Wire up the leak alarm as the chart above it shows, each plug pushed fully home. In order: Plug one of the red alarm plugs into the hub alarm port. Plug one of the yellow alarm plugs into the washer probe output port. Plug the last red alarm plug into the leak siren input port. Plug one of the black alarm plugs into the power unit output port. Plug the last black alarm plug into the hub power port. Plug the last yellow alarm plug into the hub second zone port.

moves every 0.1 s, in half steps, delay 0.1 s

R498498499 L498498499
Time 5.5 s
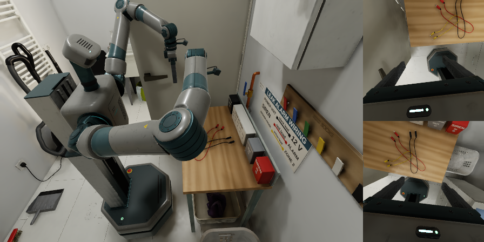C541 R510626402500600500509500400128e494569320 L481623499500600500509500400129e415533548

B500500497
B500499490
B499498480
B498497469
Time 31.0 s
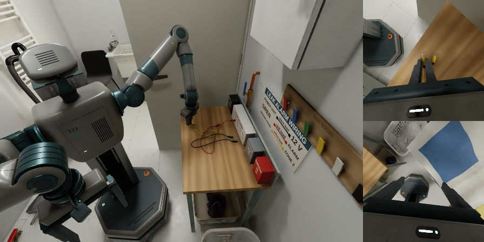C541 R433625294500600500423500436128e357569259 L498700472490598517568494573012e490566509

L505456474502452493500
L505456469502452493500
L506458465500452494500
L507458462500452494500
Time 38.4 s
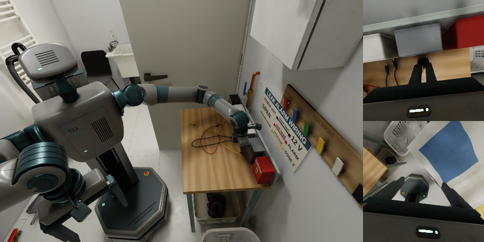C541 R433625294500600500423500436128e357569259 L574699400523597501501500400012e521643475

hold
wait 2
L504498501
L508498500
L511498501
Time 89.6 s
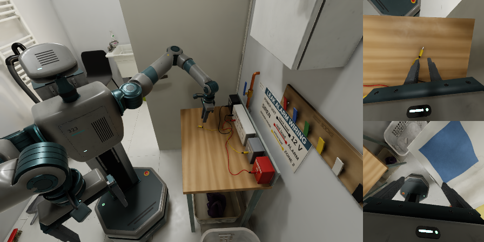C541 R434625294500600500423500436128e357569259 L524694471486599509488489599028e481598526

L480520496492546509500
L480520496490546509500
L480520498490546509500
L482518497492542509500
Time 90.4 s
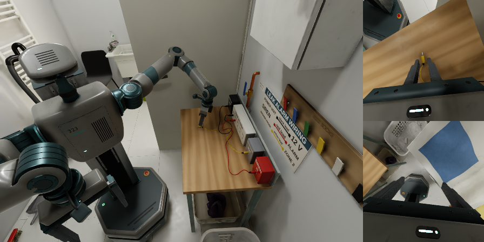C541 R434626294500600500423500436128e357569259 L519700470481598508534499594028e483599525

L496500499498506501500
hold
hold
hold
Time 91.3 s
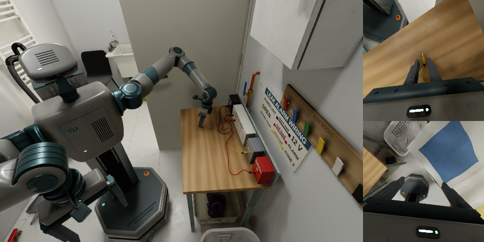C541 R434625294500600500423500436128e357569259 L519703470481598508537500593028e484599524

L498522501
L498516501
hold
hold
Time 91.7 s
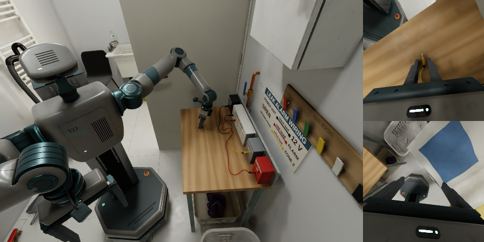C541 R434625294500600500423500436128e357569259 L519708470481598508537500593028e486600523

L498500499
L498498499500500500472
hold
L498498501
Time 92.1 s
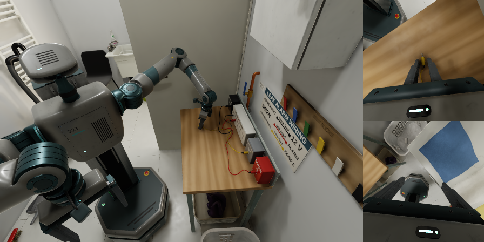C541 R434625294500600500423500436128e357569259 L519709470481598508537500593012e486600523

hold
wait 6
L499486498502492499500
L501472496503484497500
L501456489505472496500
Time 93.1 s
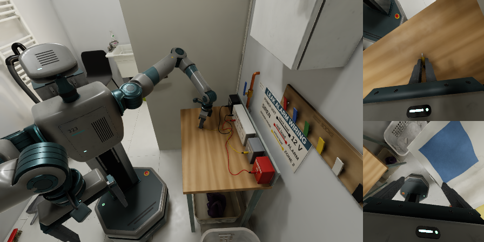C541 R434626294500600500423500436128e357569259 L519708470480598508536500593012e486600523

L502446485507464494500
L504448478507458494500e495502504
L507456475507454494500e503506497
L509466468507454494500e512510492
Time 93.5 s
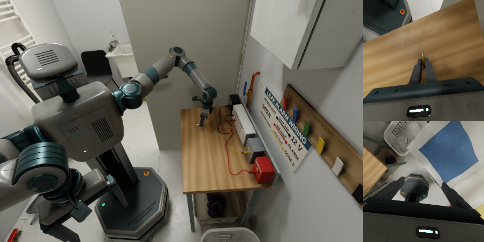C541 R433625294500600500423500436128e357569259 L520701468482598508519496598012e485599524

L511472461507454494500e521508487
L513476454508454491500e530512481
L514478450508454491500
L515482445506454492500
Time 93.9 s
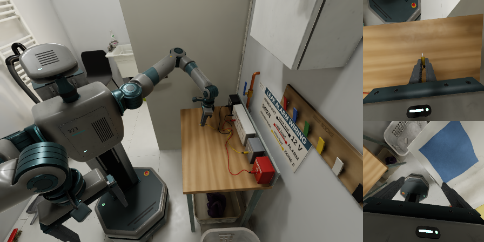C541 R434625294500600500423500436128e357569259 L522696462484598507492492599012e487600522

L514482443506454492500
L514484443506454492500
L515484445505454490500
L514488450505454490500
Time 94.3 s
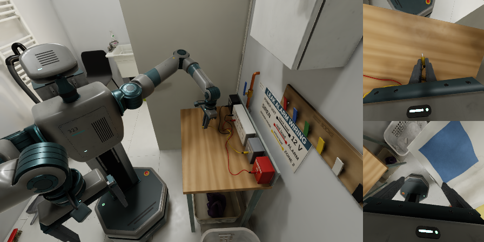C541 R434625294500600500423500436128e357569259 L525693452487599507463488592012e494603517

L515490454503454491500
L517492459503454491500
L518492463503454491500
L517492468503454491500
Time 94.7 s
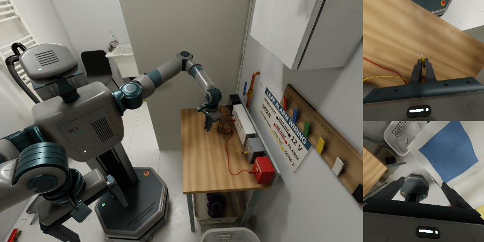C541 R434625294500600500423500436128e357569259 L527692445490599506442489581012e498604514

L518494470503454491500
L521494471502454491500
L523494472502452491500
L524494474502452491500
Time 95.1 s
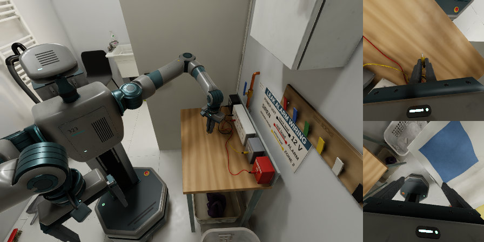C541 R434625294500600500423500436128e357569259 L531691439493600506423491563012e501605511

L525496474502454491500
L526496475501454489500
L526496475499454490500
L527496479499454490500
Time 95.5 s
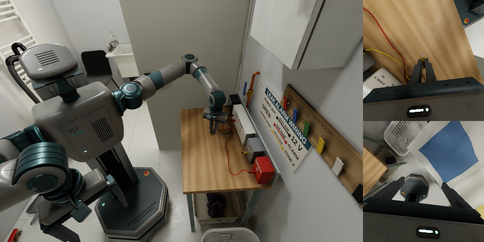C541 R434625294500600500423500436128e357569259 L535691435496600506408494540012e505607508

L528496481499454490500
L529496485499454490500
L527496486499454490500
L526496490497454490500
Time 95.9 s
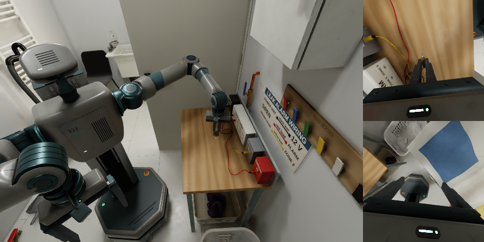C541 R434625294500600500423500436128e357569259 L540691432500600505401500514012e507608506

L525496494497454490500
L527496498498452492500
L525498501498452492500
L524500503495454491500
